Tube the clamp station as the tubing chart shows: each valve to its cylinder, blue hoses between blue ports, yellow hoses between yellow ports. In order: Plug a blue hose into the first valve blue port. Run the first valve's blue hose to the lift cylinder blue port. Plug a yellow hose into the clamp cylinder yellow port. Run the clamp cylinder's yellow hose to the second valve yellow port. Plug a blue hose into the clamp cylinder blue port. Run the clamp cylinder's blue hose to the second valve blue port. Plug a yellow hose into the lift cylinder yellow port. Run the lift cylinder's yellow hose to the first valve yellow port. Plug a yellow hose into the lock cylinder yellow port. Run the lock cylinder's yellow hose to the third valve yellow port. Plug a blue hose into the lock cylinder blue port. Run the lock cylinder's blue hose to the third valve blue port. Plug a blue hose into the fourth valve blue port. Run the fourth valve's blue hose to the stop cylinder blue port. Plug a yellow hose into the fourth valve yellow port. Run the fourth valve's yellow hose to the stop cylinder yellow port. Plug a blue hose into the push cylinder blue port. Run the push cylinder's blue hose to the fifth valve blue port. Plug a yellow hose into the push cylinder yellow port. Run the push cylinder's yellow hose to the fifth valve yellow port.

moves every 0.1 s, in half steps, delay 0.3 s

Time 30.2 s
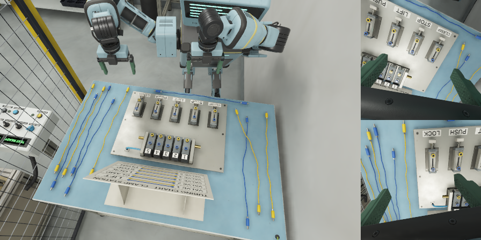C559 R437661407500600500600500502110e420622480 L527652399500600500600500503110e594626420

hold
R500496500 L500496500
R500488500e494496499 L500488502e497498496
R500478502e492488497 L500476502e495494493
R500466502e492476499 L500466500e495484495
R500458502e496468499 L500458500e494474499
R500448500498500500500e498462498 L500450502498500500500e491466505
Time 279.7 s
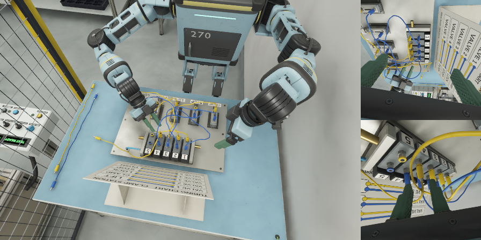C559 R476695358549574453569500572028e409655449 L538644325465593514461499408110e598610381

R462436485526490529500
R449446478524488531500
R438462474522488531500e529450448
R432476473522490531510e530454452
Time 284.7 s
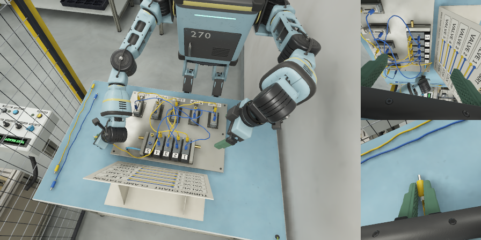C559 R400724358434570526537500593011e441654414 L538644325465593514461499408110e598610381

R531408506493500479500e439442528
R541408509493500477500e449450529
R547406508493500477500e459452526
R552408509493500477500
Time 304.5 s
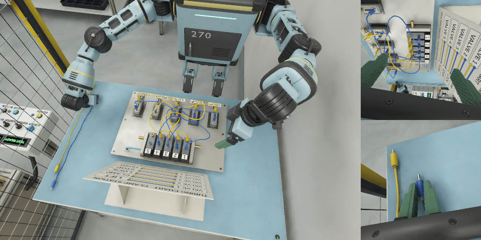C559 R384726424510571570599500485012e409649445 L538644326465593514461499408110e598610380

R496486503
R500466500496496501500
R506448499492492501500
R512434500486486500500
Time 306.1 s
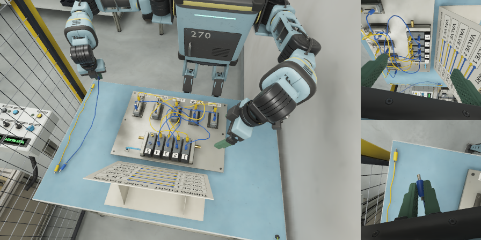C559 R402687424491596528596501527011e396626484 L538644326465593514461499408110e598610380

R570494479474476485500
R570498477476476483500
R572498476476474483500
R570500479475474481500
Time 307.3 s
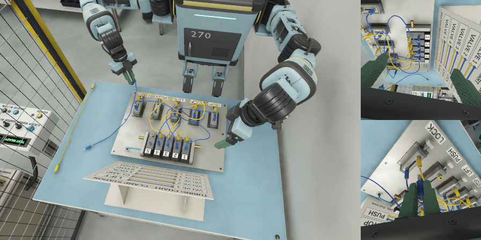C559 R447682410525594477566500575011e396624490 L538644326465593514461499408110e598610380

R564512478484476474500
R556526479486476474500e501516464
R546538480489476475500e501516462
R529552474491482481500
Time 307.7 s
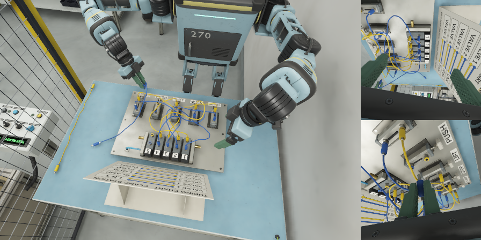C559 R462682405546585473551500586011e396626485 L538644326465593514461499408110e598610381

R512564468494488487500
R499552460497494494500
R494534454
R495516460
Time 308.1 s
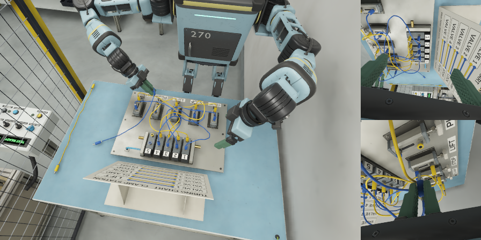C559 R472690400564573476536500593011e396630477 L538644326465593514461499408110e598610380

R497508474
R498502488
hold
hold
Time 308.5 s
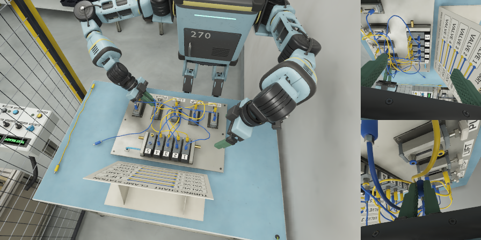C559 R471698391567571477533500594011e398635468 L538644326465593514461499408110e598610380

hold
hold
hold
R502514502
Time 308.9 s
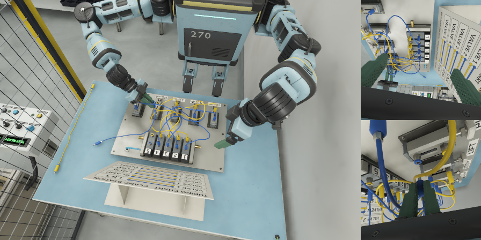C559 R471699390566571476533501594011e398635467 L538644326465593514461499408110e598610380

R504526503
R503528504
R500520500
R500516500
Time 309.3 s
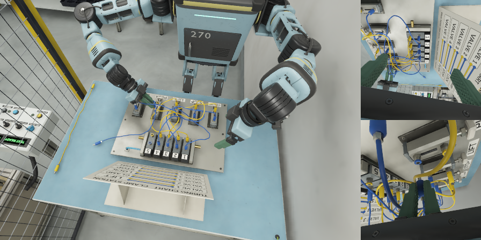C559 R471700390566571476533501594011e398636466 L538644326465593514461499408110e598610380

R500512500
R500512500
R500512500
hold
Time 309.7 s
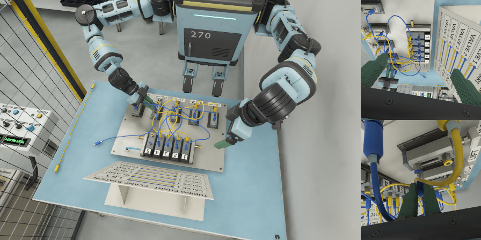C559 R471704390566571476533500594011e399638466 L538644326465593514461499408110e598610380

hold
R500506502
hold
hold
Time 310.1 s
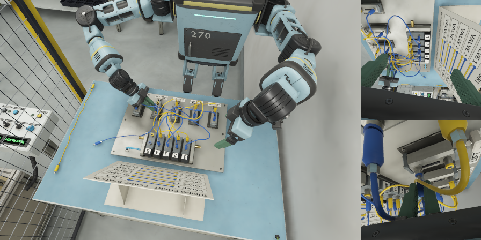C559 R471706390567571476533501594011e399638465 L538644326465593514461499408110e598610380

R500510502
R500516502
R500520502
R500520502
R500524502
R500526502
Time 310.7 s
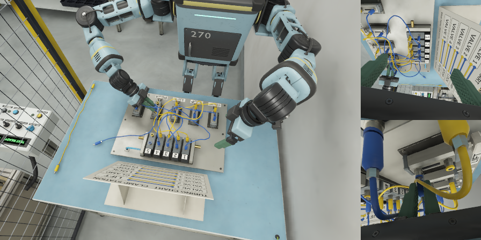C559 R471707390567570476533501594011e399639465 L538644326465593514461499408110e598610380

R500526502
R500528502
R500534502
R500502498500500500500
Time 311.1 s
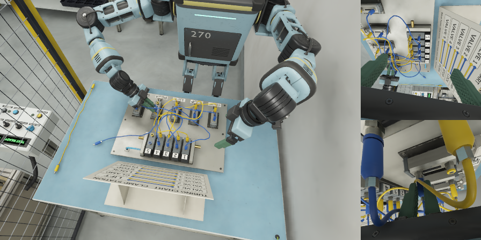C559 R471708390567570476533501594011e399639465 L538644326465593514461499408110e598610380

R500502500502500502500
hold
R500502500500500502500
hold
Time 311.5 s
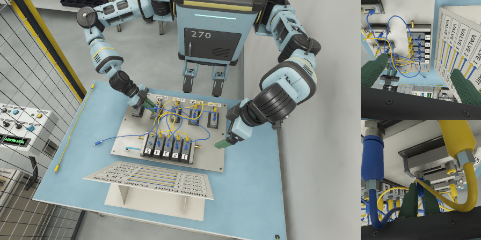C559 R471708390568569475533501594011e399640465 L538645326465593514461500408110e598610380

hold
R500500502502500502500
R500496502 L500502500
hold
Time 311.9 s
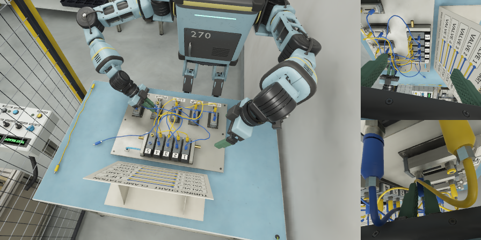C559 R471708390567570476533501594011e399640465 L538644326465593514461499408110e598610380

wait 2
R500500502500500500500
hold
L500502500
hold
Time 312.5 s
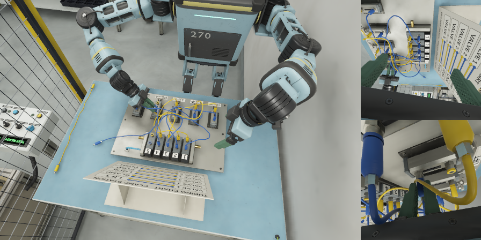C559 R471708390566571476533501594011e399639465 L538644326465593514461499408110e598610380

R500500500500500500500
hold
hold
hold
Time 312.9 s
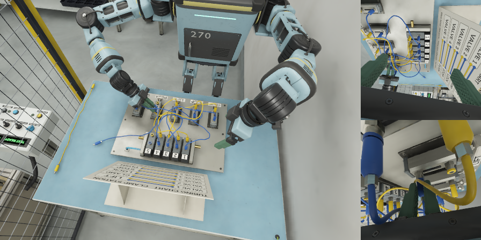C559 R471708390566571476533501594011e399639465 L538644326465593514461499408110e598610380

R500500500500500500517
hold
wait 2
R498496500
R490480503502498498500
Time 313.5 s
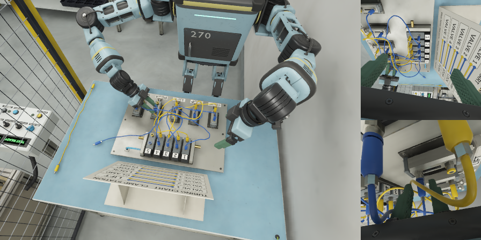C559 R471708390566571476533501594028e399639465 L538644326465593514461499408110e598610380

R481460507502498500500
R475440509503496506500
R477426509504494512500
R483426506507492521500
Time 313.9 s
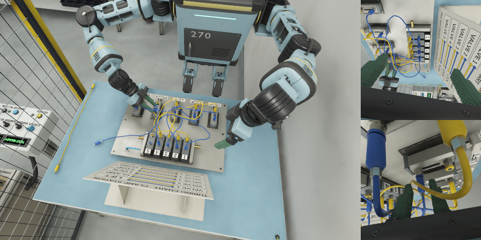C559 R470705391567571477533500595028e399639466 L538644326465593514461499408110e598610380

R488432502510488529500
R490438497510486533500
R485442492509486535500
R478452483507486535500e511478448
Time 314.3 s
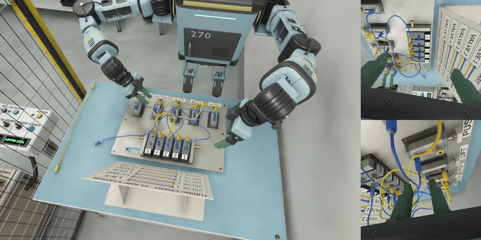C559 R466690393559579482528501596028e397633469 L538644326465593514461499408110e598610380

R468468474507486535500e515478444
R461486467507486535500
R459500461507486535500
R456512459505486536500
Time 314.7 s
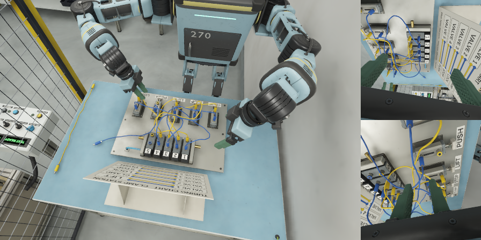C559 R461679390538592492518501598028e399629461 L538644326465593514461499408110e598610380

R456516459503486536500
R457522461503486538500
R457524461501486538510
R457524461499486536500
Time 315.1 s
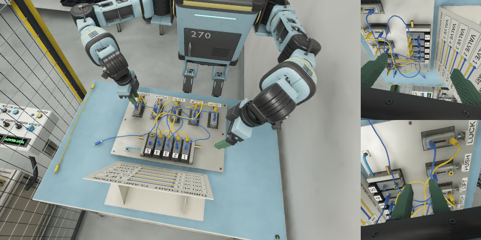C559 R452679382513599499508500600028e403626449 L538644326465593514461499408110e598610380

R457524461499486536500
R457524461499486536500
R455524462497486537500e520498469
R455526464495486535500e519498473
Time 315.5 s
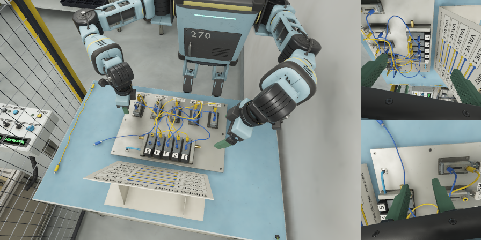C559 R443684374486599500498500600038e408626439 L538644326465593514461499408110e598610380

R455526464495486535500
R453528464495486535500
R453534468495484535500
R452536470493484535500
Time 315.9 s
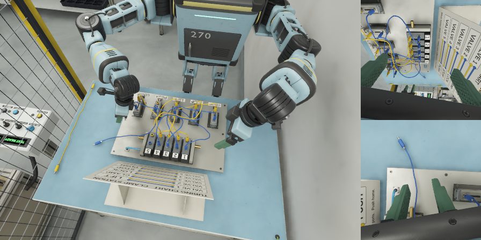C559 R433689366461592495488500599038e412626432 L538644326465593514461499408110e598610380

R452538472491486536500
R452542476491486536500
R453544480490486534500
R452550484490486532500
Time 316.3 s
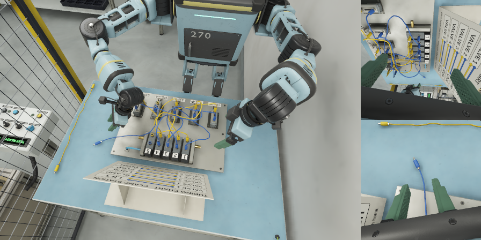C559 R422696359439578486477499597038e416629428 L538644326465593514461499408110e598610380

R452550488490488528500
R462544491492492517500
R473532493497496508500
R486518498
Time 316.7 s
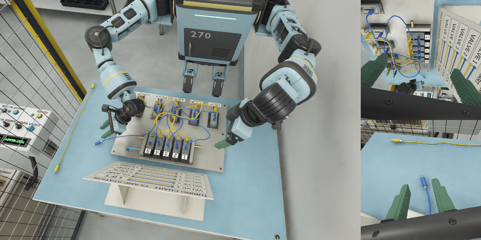C559 R412706355424560475468499595038e418635426 L538644326465593514461499408110e598610380

hold
hold
R498502500498498500490
R492512497498496500500
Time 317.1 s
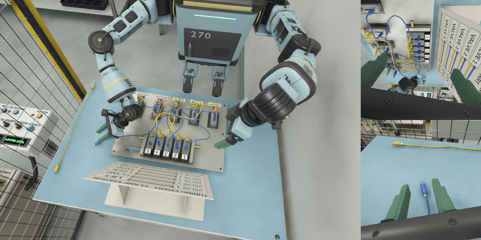C559 R407712353421555472466499594038e420640426 L538644326465593514461499408110e598610380

R483526494500492498500
R477542493500486498500e499512504
R477550493498484500500
R485546494498490500500
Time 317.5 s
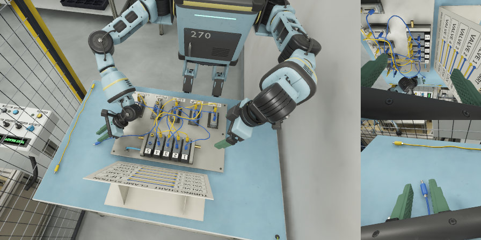C559 R406713353422555470464500593028e419641426 L538644326465593514461499408110e598610380

R494538497
R498522498
R500512500
R500506500
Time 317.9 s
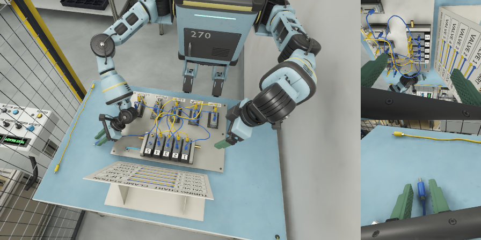C559 R402723352425554463456501590028e420644427 L538644326465593514461499408110e598610380

hold
hold
hold
R500506500500498498472
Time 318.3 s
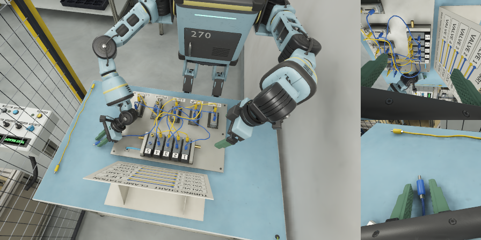C559 R402725351424554463456501590028e421646427 L538644326465593514461499408110e598610380

hold
hold
hold
hold
hold
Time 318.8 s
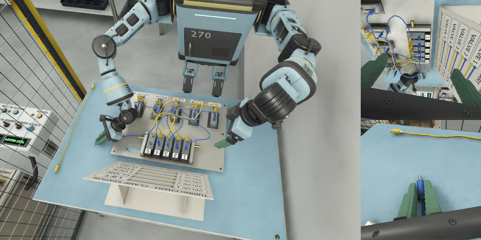C559 R401725352425554463456501590012e420646427 L538644326465593514461499408110e598610380

hold
R501500496
R501490496502500498500
R503468496501500496500
R506446499503502494500
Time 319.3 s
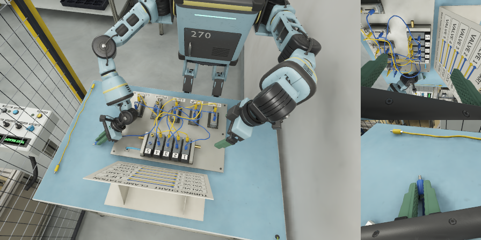C559 R401725352424554463456501590011e420646427 L538644326465593514461499408110e598610380

R510430501508504485500
R518418500511504478500e474440514
R528410498512506472500e478436513
R536408499514506470500
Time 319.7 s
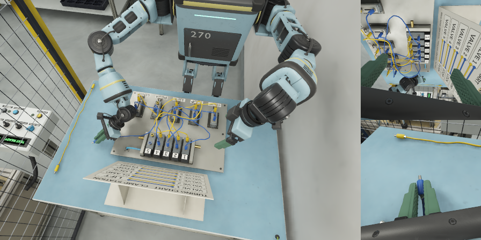C559 R403717351427558464457501590011e418642428 L538644326465593514461499408110e598610380

R542404497516506468500
R546408498516506468500
R548408498514506468500
R550408497514506466500
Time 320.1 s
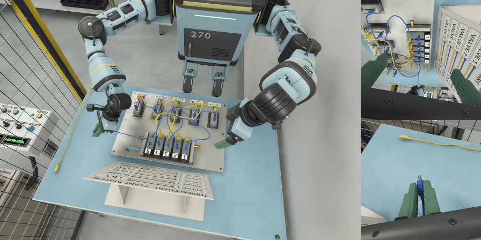C559 R409697351439575472460501592011e413630431 L538644326465593514461499408110e598610380

R556410495516506466500e514458486
R561414492516506466500e523460477
R569424489514506466500e529470472
R577436484513506464500e534478467
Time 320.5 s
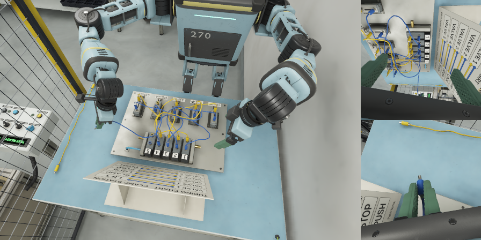C559 R420677351459590483464501593011e413621431 L538644326465593514461499408110e598610380

R584452479513506464500e541484460
R588464476512508466500
R591478474512506466500
R591492472511506464500
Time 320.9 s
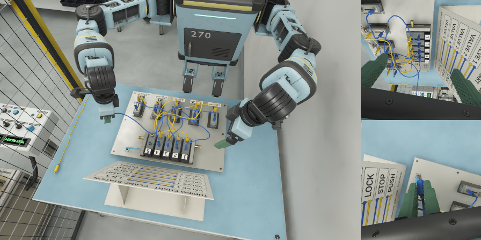C559 R435662348483598494467501595011e419614425 L538644326465593514461499408110e598610381

R585516473509506464500
R576536476509506464500
R558564482509506464500
R541582487509506464500e522554485
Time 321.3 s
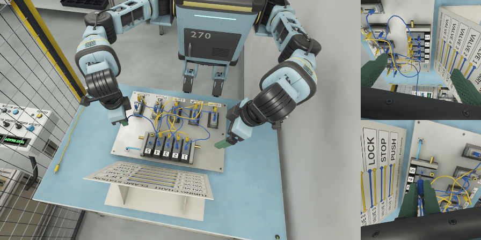C559 R454658342509600502472500596011e429614416 L538644326465593514461499408110e598610380

R523594491507506465500e517560490
R511598494506506469500e517564494
R506600503505504477500e512562500
R504590512502502486500
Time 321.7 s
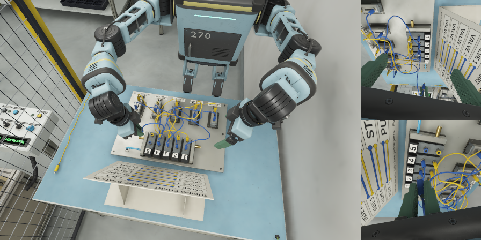C559 R466673338535593509476500597011e436624410 L538644326465593514461499408110e598610380

R503568524501502494500
R504546532
R504524530
R503510522
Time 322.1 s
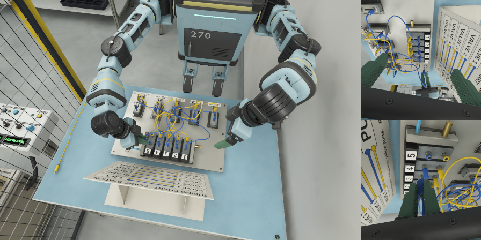C559 R467693339549586510478501598011e439636410 L538644325465593514461499408110e598610380

hold
hold
R500500500
hold
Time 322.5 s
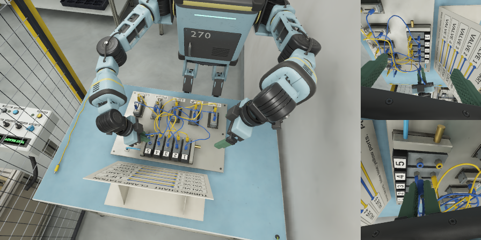C559 R468697345549586510479501598011e432641415 L538644326465593514461499408110e598610380

R500502500
R498514502
R499526504
R499526504
R500520502
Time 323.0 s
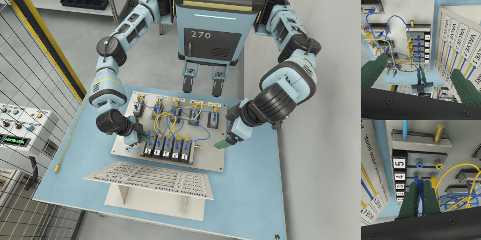C559 R468697345550586510479500598011e432641415 L538644326465593514461499408110e598610380

R500516500
R500514500
R500512500
R500510500
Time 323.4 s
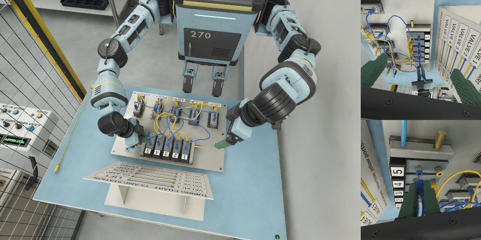C559 R468703346550586510479500598011e432643416 L538644326465593514461499408110e598610380

R500510500
hold
hold
hold
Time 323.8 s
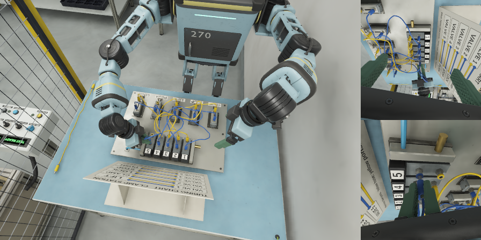C559 R468704345550586510479501598011e433644415 L538644326465593514461499408110e598610380

R498512500
R498516500
R500520500
R500520500
R500524500
R498528500
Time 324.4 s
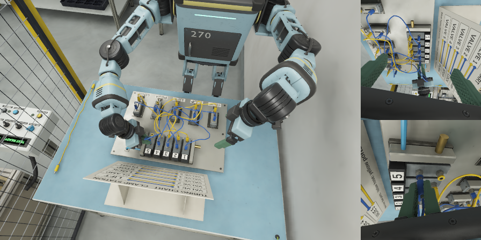C559 R468705345550586510479501598011e433645415 L538644326465593514461499408110e598610380

R498532500
R498528500
R500534500
R500538500
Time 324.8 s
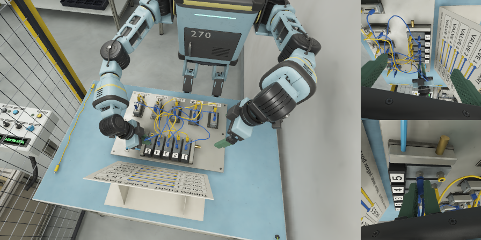C559 R468707345551586510479501598011e434646415 L538644326465593514461499408110e598610380

R500504498500500502500
hold
L499498496
hold
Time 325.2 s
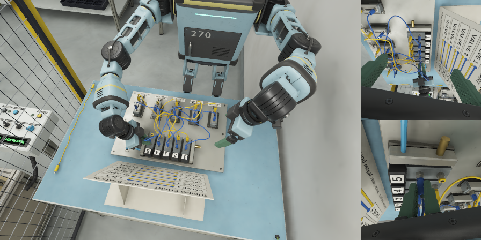C559 R468707345551585510479501598011e435646415 L538644326465593514461499408110e598610381

hold
L500502498
R500502500500500502500
R500500500
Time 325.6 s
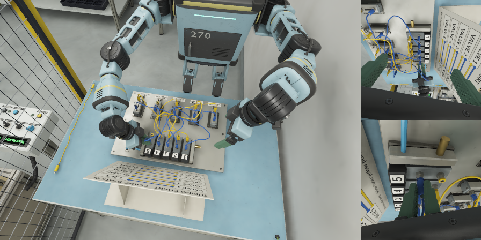C559 R468707345551585511479501598011e434646415 L538644326465593514461499408110e598610380

R500498500498500502500
hold
hold
R498498500502500500517
